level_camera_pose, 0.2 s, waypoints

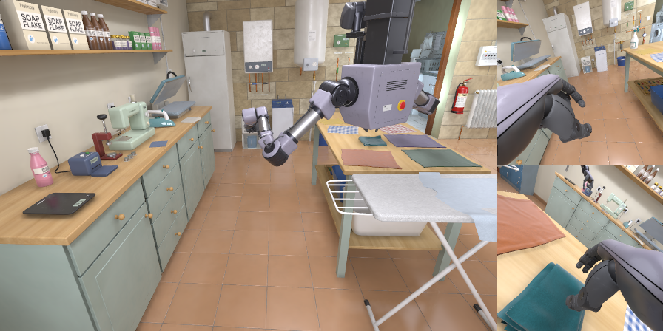R 832 541 1836, -10 99 -6, -99 -11 -9, 55, tips 15 11 124, 24 82 126, 5 82 125, -14 82 122, -35 82 110. L 42 457 1554, 35 89 30, 29 21 -94, 20, tips 15 -22 124, 23 -71 125, 5 -44 75, -11 -40 66, -27 -38 60. Base. Camera 1459, -2 39 92, 100 4 0
R708635709490599494401489491055t500500500i500500500m500500500r500500500l500500500 L510614639535589530529521406020t500500500i500500500m500500500r500500500l500500500 B500500500

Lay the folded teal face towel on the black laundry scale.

R704636710498600494400498490056 Lt500500499i500501499m500499500r500499500
